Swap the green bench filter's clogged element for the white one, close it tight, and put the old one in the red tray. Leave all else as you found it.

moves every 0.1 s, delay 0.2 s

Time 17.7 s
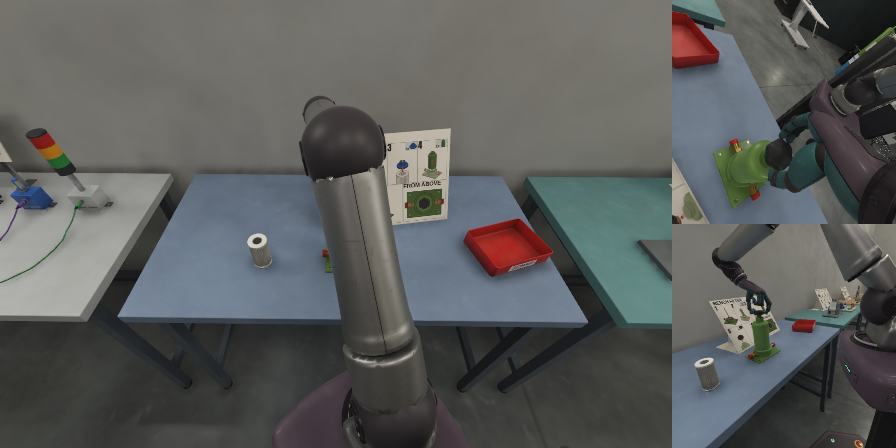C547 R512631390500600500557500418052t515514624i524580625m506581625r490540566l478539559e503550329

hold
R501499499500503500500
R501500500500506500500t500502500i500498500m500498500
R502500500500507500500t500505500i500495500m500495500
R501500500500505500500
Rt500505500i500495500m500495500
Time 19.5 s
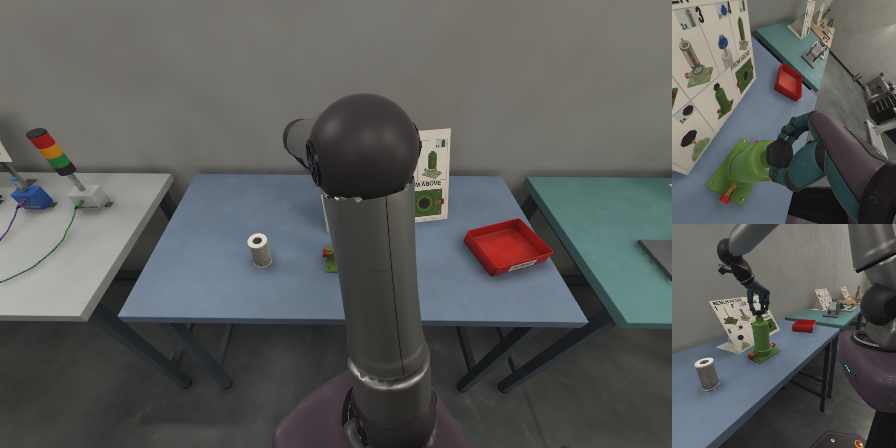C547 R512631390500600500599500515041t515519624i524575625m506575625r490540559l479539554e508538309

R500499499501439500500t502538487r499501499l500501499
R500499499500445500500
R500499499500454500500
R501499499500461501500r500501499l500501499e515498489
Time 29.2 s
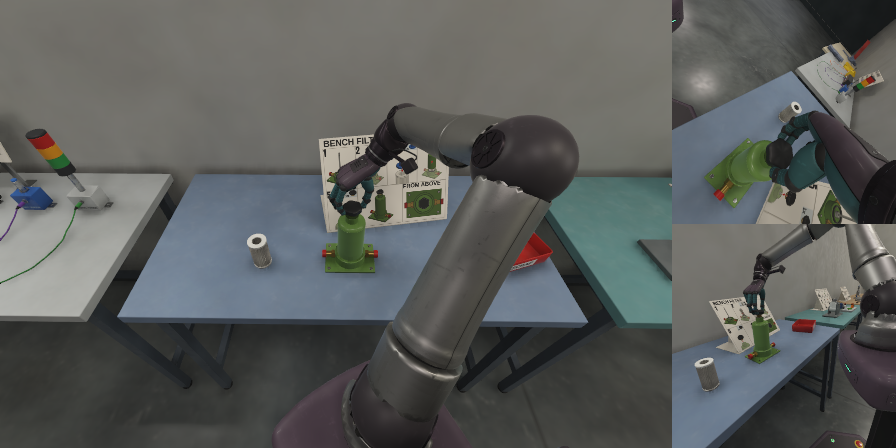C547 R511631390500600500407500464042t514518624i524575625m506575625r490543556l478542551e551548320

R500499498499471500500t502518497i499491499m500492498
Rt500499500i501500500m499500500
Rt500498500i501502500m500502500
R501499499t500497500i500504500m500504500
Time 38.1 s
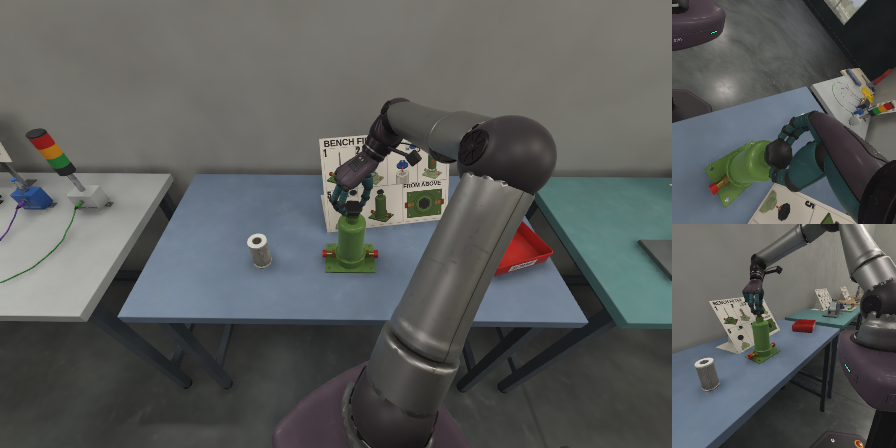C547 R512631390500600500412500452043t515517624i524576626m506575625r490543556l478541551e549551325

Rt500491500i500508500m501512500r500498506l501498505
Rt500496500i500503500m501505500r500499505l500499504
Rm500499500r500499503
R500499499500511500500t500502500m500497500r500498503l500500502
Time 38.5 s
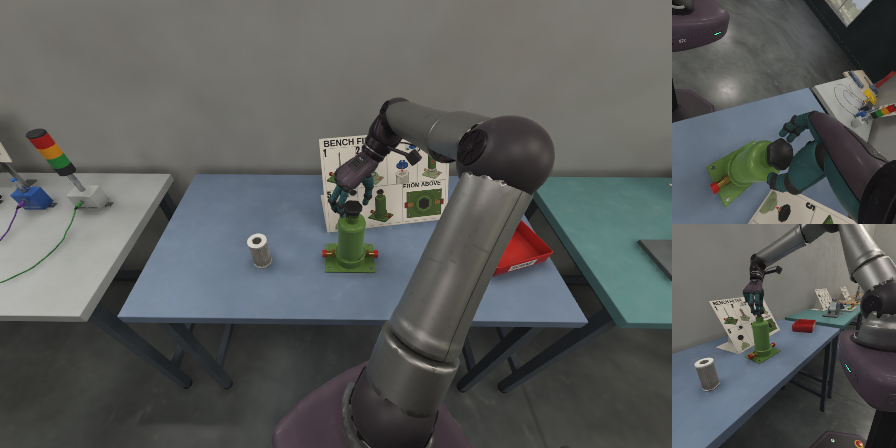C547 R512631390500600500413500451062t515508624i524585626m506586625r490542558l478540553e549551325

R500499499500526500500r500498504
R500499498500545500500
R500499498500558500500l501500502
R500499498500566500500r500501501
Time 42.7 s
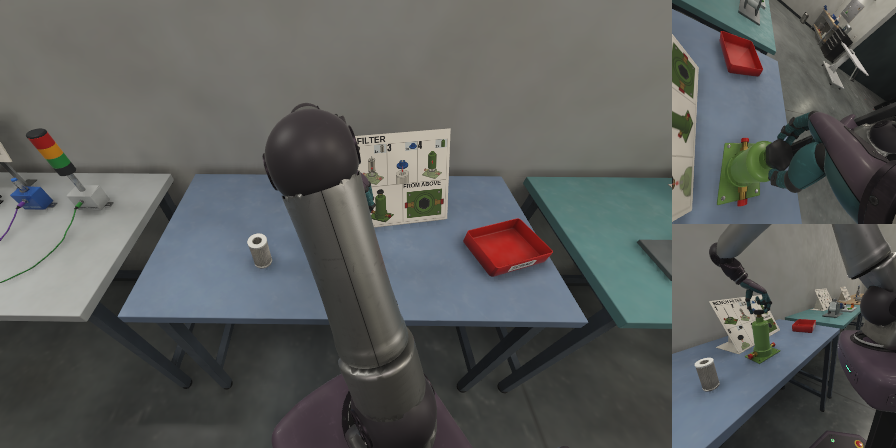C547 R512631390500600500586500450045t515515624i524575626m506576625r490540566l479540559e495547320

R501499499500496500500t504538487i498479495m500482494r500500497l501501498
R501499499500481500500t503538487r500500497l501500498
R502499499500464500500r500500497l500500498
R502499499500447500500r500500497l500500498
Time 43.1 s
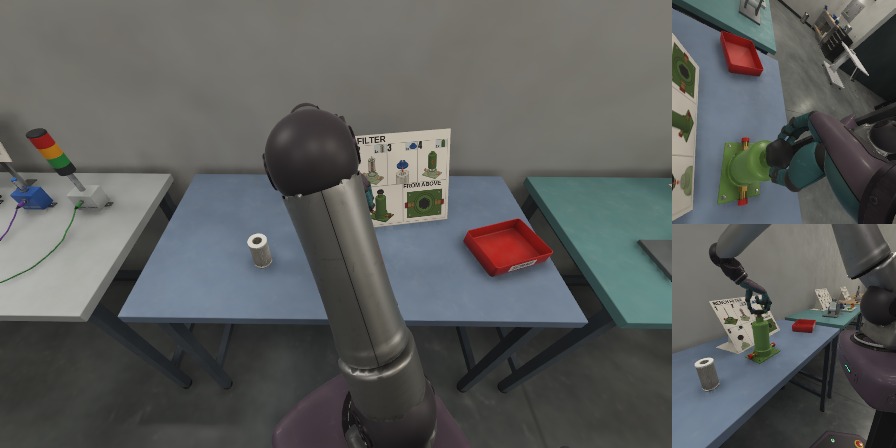C547 R512631390500600500587500450042t515519624i524575625m505575625r490540563l479540556e495547320

R501499498500437500500
R501499498500431500500r500501497l500501498
R501499498500429500500
R501500498500429500500
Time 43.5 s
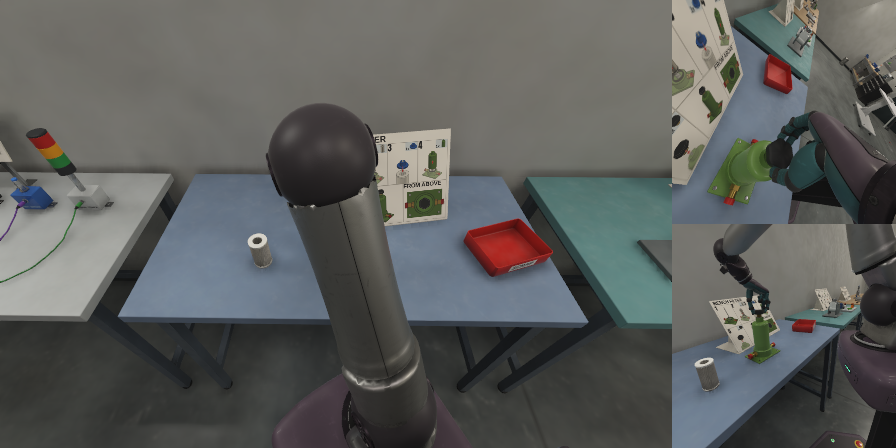C547 R512631390500600500600500499042t515518624i525575625m506575625r490540559l479540554e499540309

R501500498500432500500t504538487r500501499l500501498
R501500498501440500500
R500500499501449500500
R500500499501456500500r499501499
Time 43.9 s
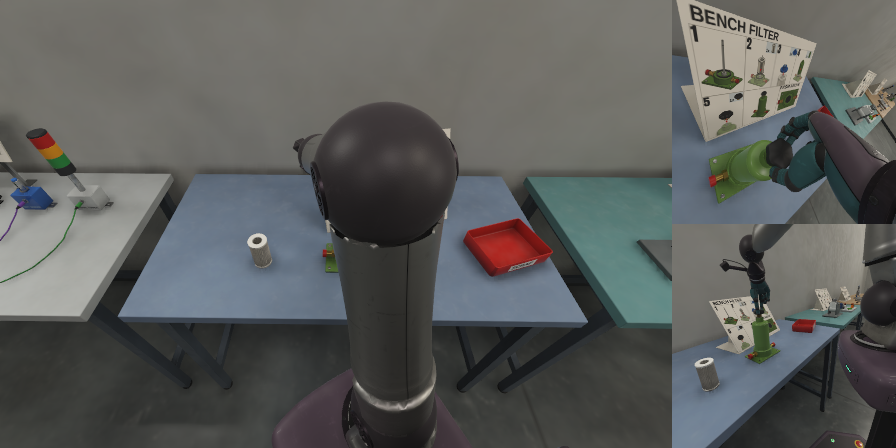C547 R512631390500600499570501572041t515519624i525575626m506575625r490541557l478541552e511533294

R500500499500461500500e518499493
R501500499500465501500
R501500499500467501500e519500501
R501500499500468501500
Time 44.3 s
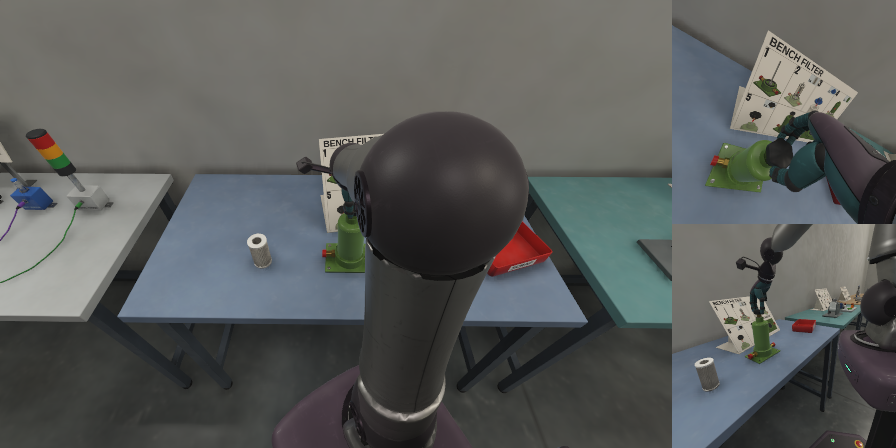C547 R511631390500600500521500598041t515519624i525575626m506575625r490542556l478542551e517532288

R501500499500468500500e521501507
R500500499500466501500
R500500499500463501500
R500500499500461502500
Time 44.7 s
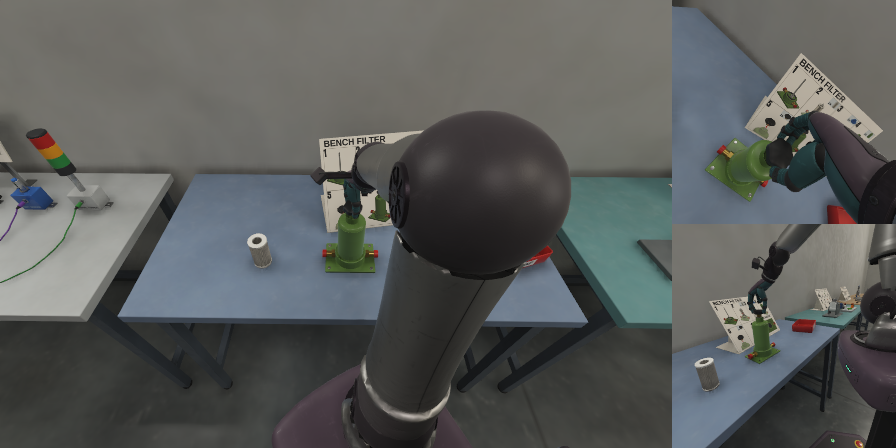C547 R512631390501600500484500599041t515519624i525575626m506575625r490542556l478542551e523532289

R500500499500454502500
R500500499499444501500
R500500499499435501500
R500500499499430501500
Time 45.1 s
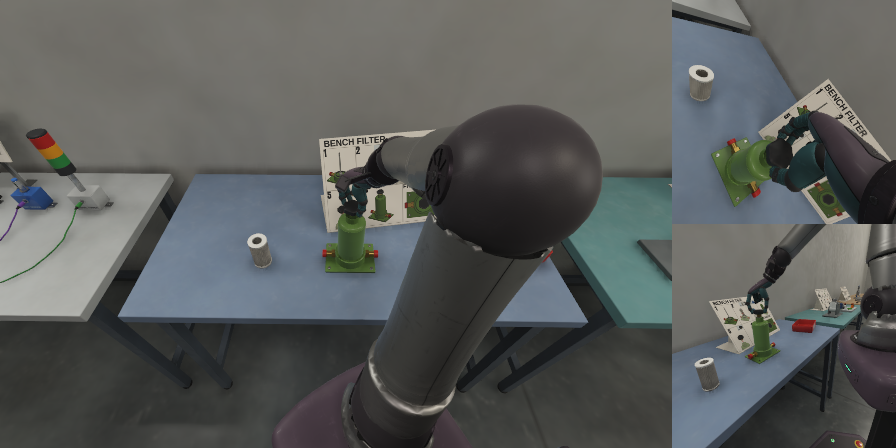C547 R512631390501600500443500582041t515519624i525575626m506575625r490542556l478542551e531533294

R500500499499428502500
R500500499499428501500
R500500499499428501500
R500500498499429500500
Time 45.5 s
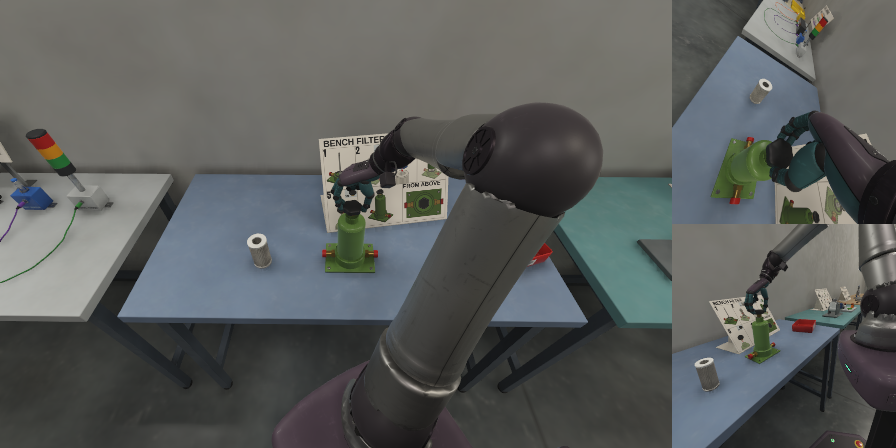C547 R512631390501600501402501520041t515519624i525575626m506575625r490542556l478542551e544540309

R500500498498438500500
R500500498498453500500t504536489m500483495r500501500
R500500498498470500500t502518496i498490498m500492498
R500500498499485500500t500499500i500501500m500501500r500499500
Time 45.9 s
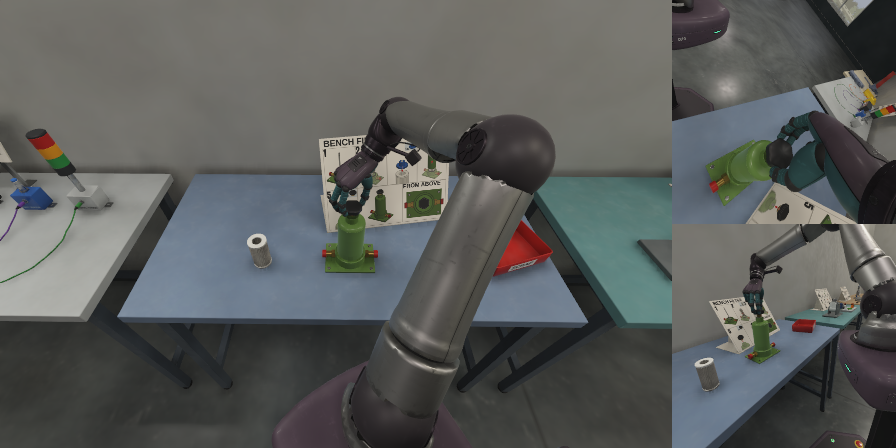C547 R512630390500600501418501443041t515519624i525575626m506575625r490542556l478542551e548552326

Rt500498500i500503500m500502500r500499500
Rt500497500i500504500m500504500
Rt500490499i500510499m501511500r500499502l500499502
Rt500490500i499507500m501511501r500499503l500499503
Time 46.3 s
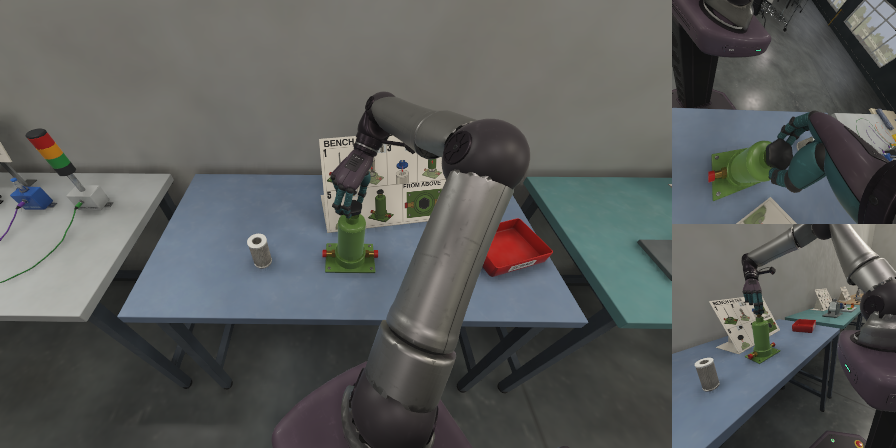C547 R512630390500600500435500424046t515516624i525577626m505577625r490542556l478542551e547556331

Rt500494500m501504500r500499507l501498506
Rt500500501l500499504
R500499499500510500500t500502500r500500504l500500502
R500499499500525500500m500499500r500500502l500500502
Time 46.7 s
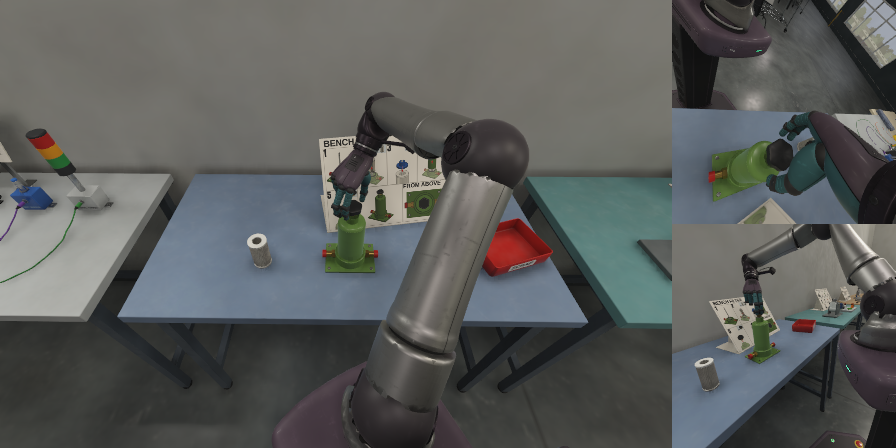C547 R512631390500600500435500424064t515507624i524585625m506587625r490540560l478540554e547556332

R500499499500543500500t500501500r500500502
R501499498500557500500r500500502
R500499498500565500500l501500501
R500499498501569500500l501500501
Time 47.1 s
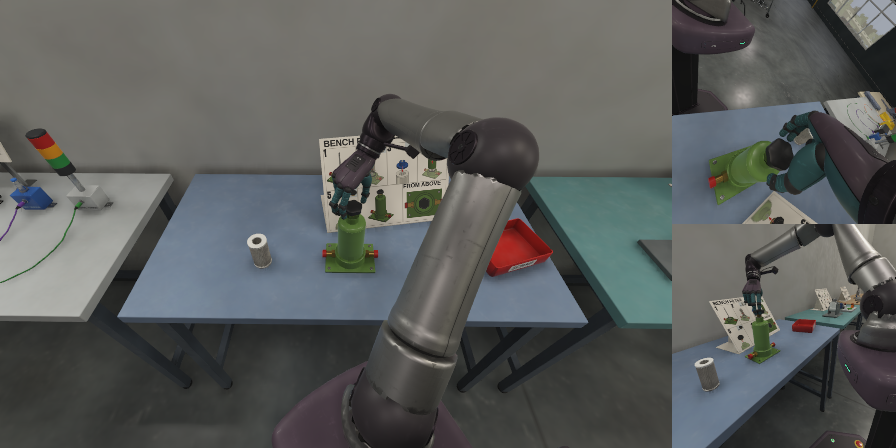C547 R512631390500600500420500440061t515509624i524585626m506585625r490540564l478540557e548553328

R500499499501570500500
R501499499501570500500l500499501
R501499499501570500500
R501499499501570500500
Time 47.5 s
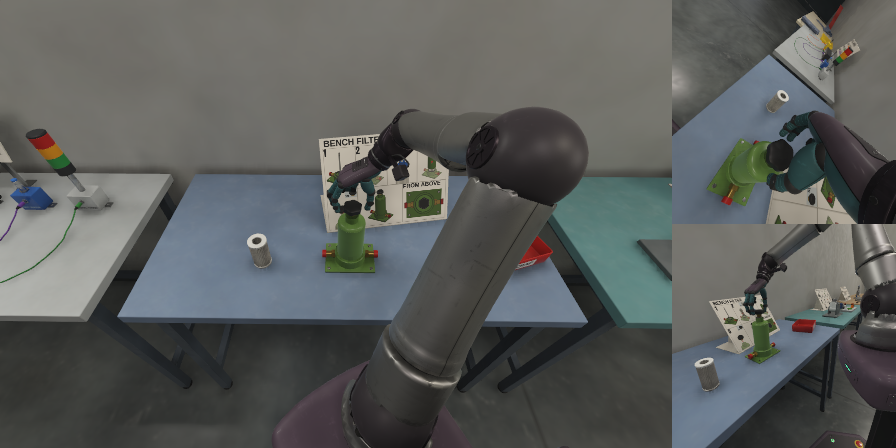C547 R511631390501600499401501512061t515509625i524585626m506585625r490540566l479540559e545542311

R501499498501564500500
R500499498501553500500
R500499499501543500500
R500499499501538500500
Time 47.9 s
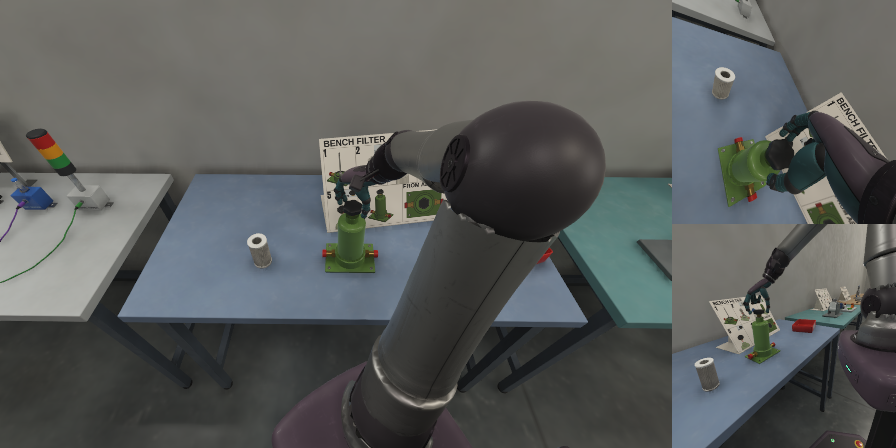C547 R512631390500600499439501579061t515509625i524585626m506585625r490540566l478539559e532534296

R500498500501535500500
R499498499501533500500
R499498500501532500500e482499495
R500499500501532500500
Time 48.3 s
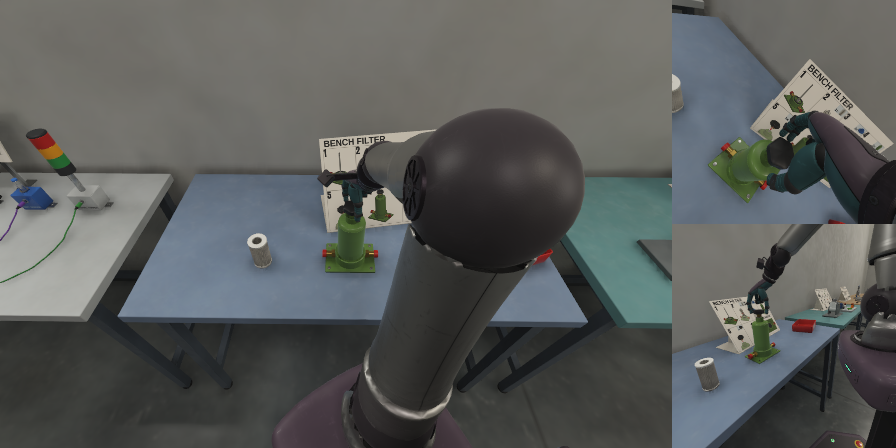C547 R512631390500600499482501598061t515509625i524585626m506585625r490540566l478539559e524532289

R500499500500534499500e481501501
R501499500500539499500
R501499500500544499500
R501498500501551499500
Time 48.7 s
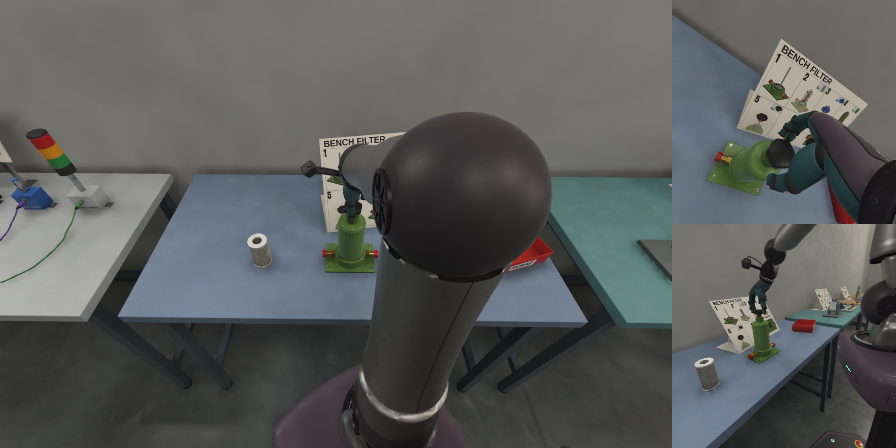C547 R511631390499600499518501598061t515509625i524585626m506585625r490540566l478539559e519532288

R501499500501558499500
R500499501501565499500
R501500500500569500500
R500501500499567500500t500503500i500499500m500499500
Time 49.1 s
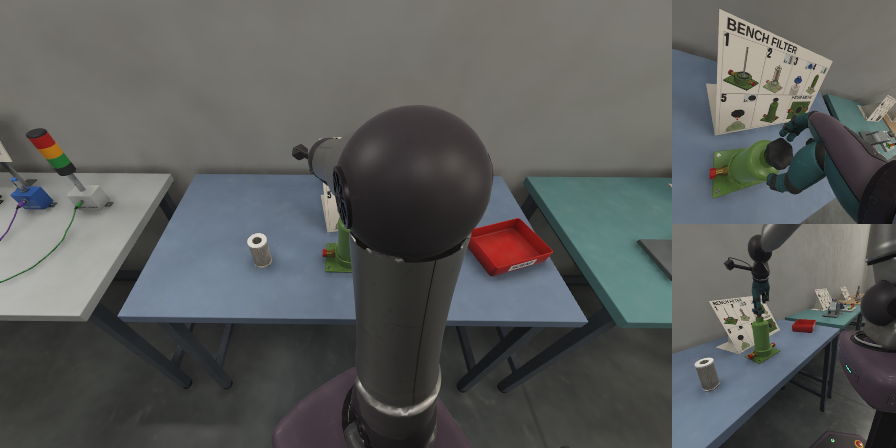C547 R511630390499600500567500574061t515509625i524585626m506585625r490540566l478539559e512533293

R500501499499561500500t501514499i499493500m500493500r500500498l501501499
R499501498499547500500t500504500i500498500m500498500r501500500l501500500
R499500498499529500500t501517498i499490499m500490499r500500498l500500499
Rt500496500i501500500m500501500r500500501l500500501
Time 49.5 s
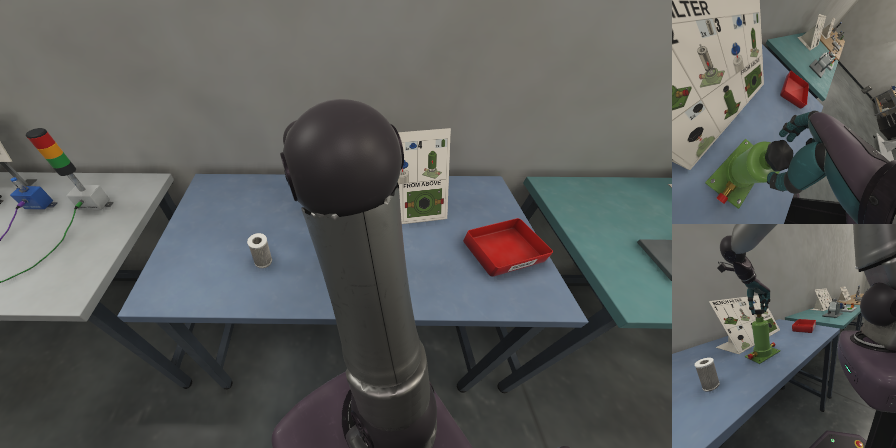C547 R512630390500600501600500508054t515513624i524583626m506583625r490540565l479539559e501539307

hold
Rt501493500i500503500
R501500499t501497500i500501500
hold
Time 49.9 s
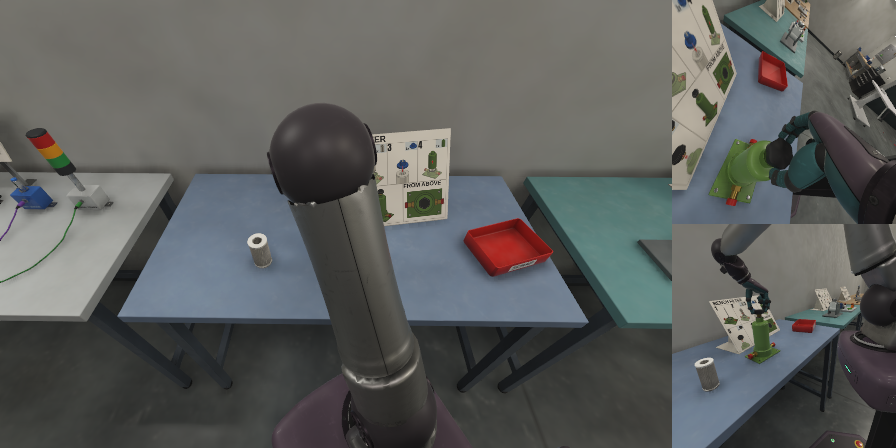C547 R511630390501600500598499482050t515515624i524580626m506580625r490540566l479539559e498542313

Rt500501500
hold
R501500500
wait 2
Rt500505500i500495500m500495500
hold
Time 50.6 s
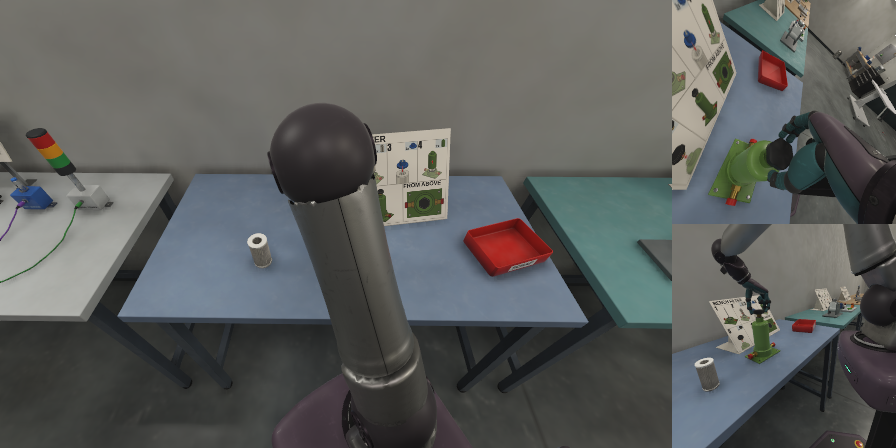C547 R512630390500600500598500482053t515513624i524581626m506581625r490540566l479539560e498542313

Rt500505500i500495500m500495500
Rt500499500i500499500m500501500
Rt500512498i499493499m500495499r500500499l500500499
Rt502527494i498486498m500488497r500500497l500500497
Rt503538488i498480495m499482494l501500497
Rr500500497
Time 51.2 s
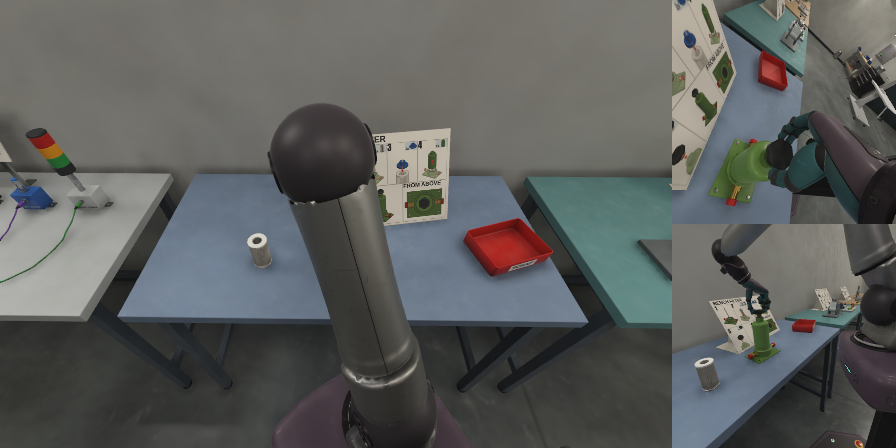C547 R512630390500600500598500482045t515517624i524577626m506577625r490540566l479539560e498542313

R502499499500493500500t504537488i498479495m499481494r500500497l501501498
R502499499500479500500i498479495l500500498
R502499499500461500500t504537487r500500497l500500498
R502499499500446500500l500500498
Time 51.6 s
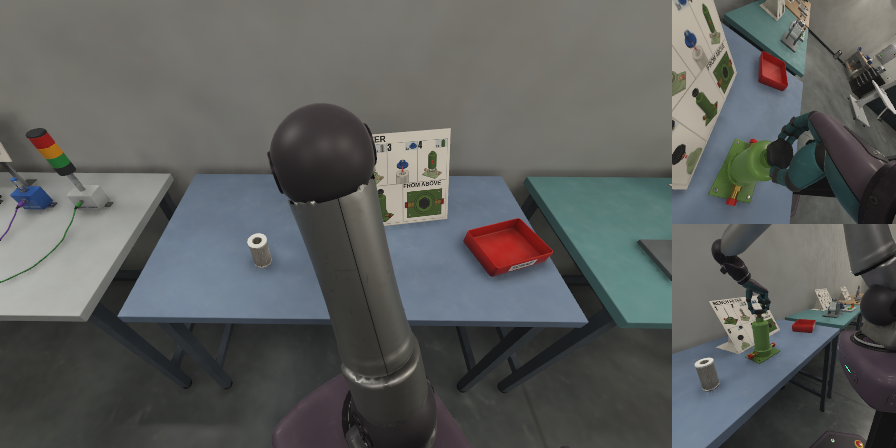C547 R512630390500600500599500484042t515519624i524576625m505576625r490540562l479539556e498542313

R502499499500436500500t503538487r500501497l500501498
R502499499500432500500
R501499499500434500500m501483495r500501498l500501498
R501499499501440500500
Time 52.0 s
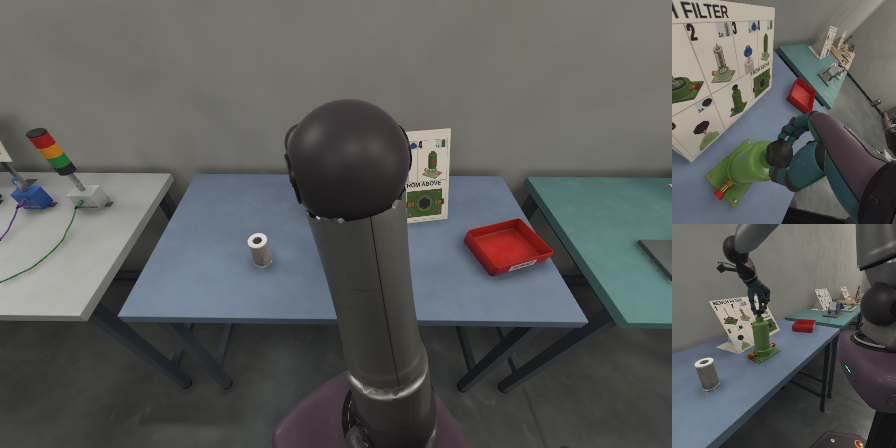C547 R512630390500600500593500536042t516519624i524575625m505575625r490540559l479540553e505536302

R501499499501446500500
R501499499501453501500r499501499l500501499
R501499499501459501500e519497491
R501499499501464501500
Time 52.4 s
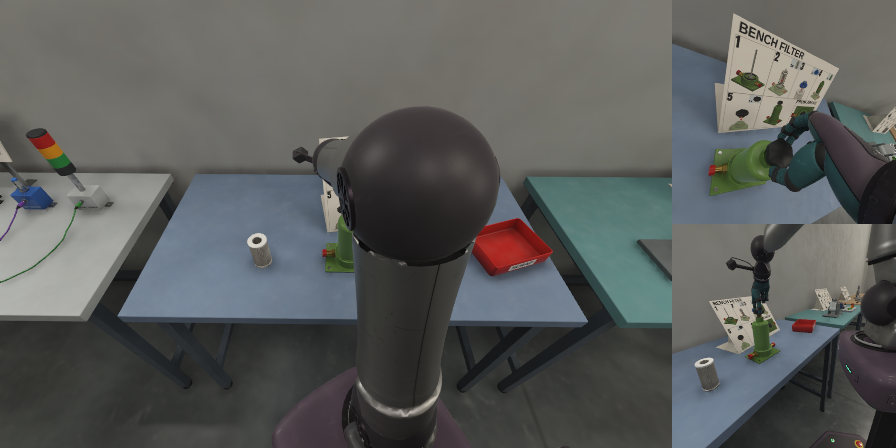C547 R512630390500600499546501589042t516519624i524576625m506575625r490541557l478541552e515532290

R501499499500467500500e519500500
R501499499500467500500
R501499500500467500500
R501499500500466501500e521502510
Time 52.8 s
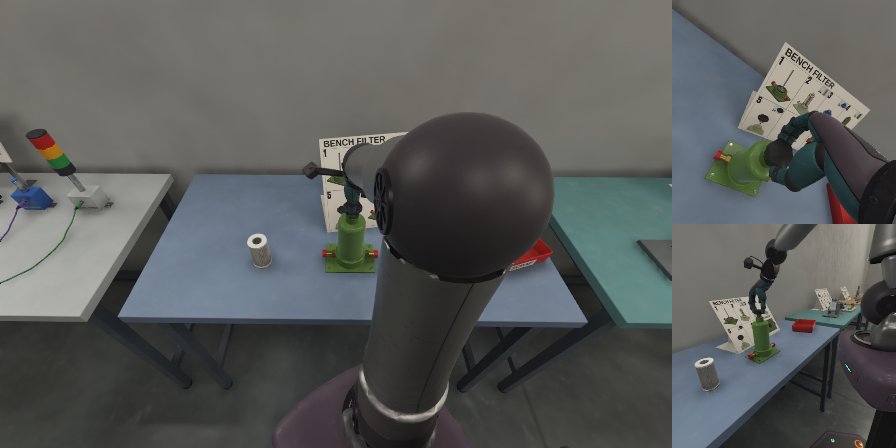C547 R512630390500600500503500600042t516519624i524576625m506575625r490542556l478542551e520532288

R501499500500465501500
R501499500500460502500
R500499500500451502500
R500498500500441502500
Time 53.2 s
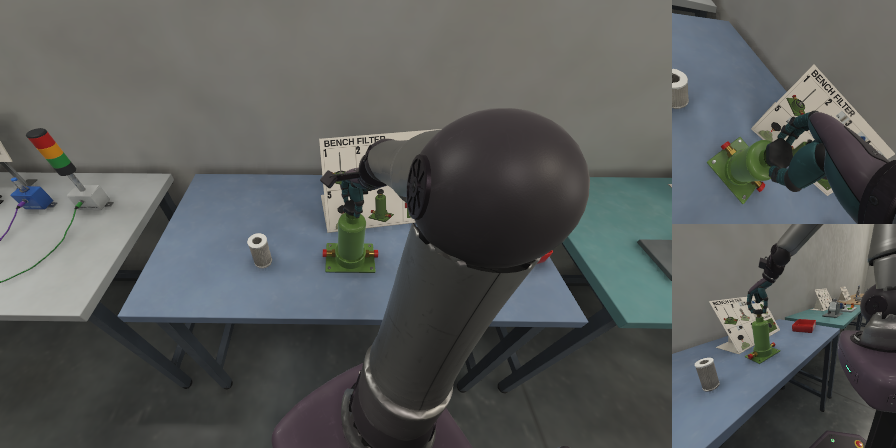C547 R512630390501600500466501594042t516519624i524576625m506575625r490542556l478542551e527532290

R500498500499435501500
R500498499499431501500
R500498499499430501500
R501499499499432501500
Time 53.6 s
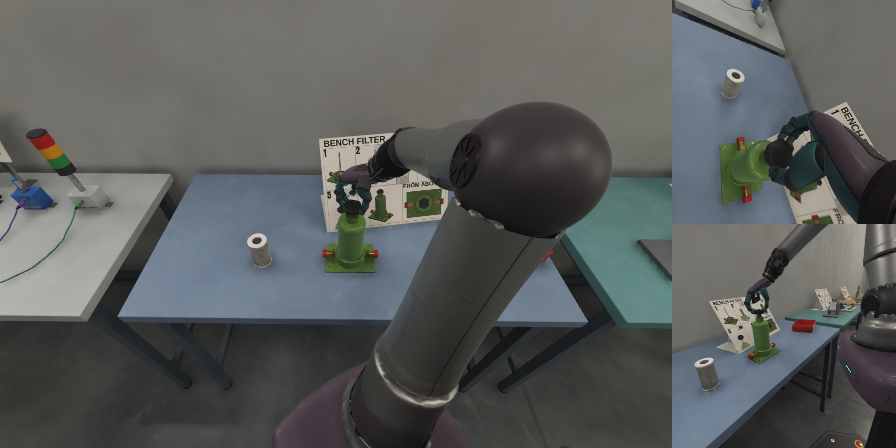C547 R512630390501600500418501557042t516519624i524576625m506575625r490542556l478542551e538536300

R501499499499438501500
R501497499499449500500
R501492498499468500500
R500488498
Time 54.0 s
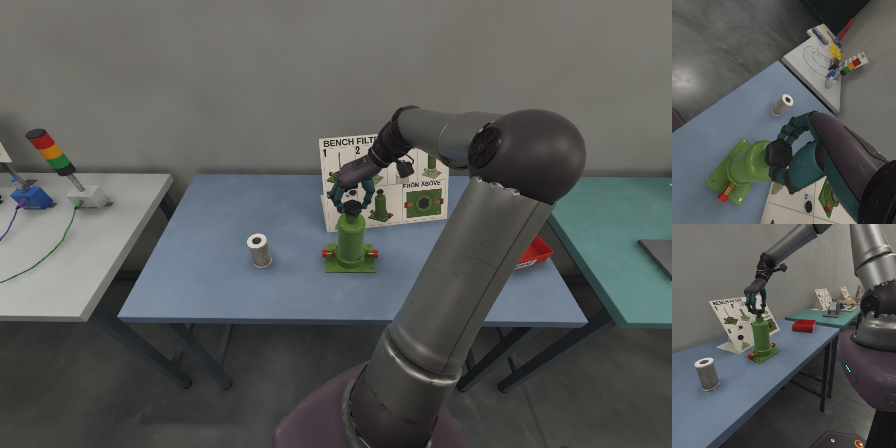C547 R512630390500600501402500483042t516519624i525576625m506575625r490542556l478542551e548546317

R500486498499495500500
R499488498
R499492499
hold
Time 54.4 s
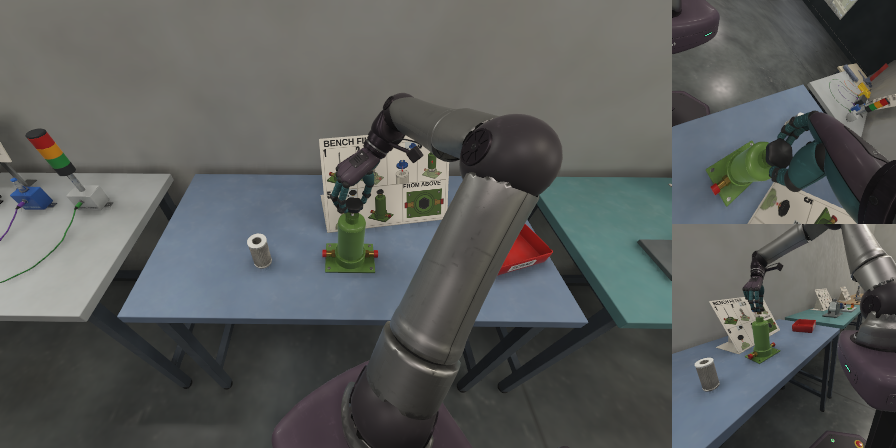C547 R512627390500600500410500456041t515519624i525575625m506575625r490542556l478542551e549550323

R500498499
hold
hold
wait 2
R499499499
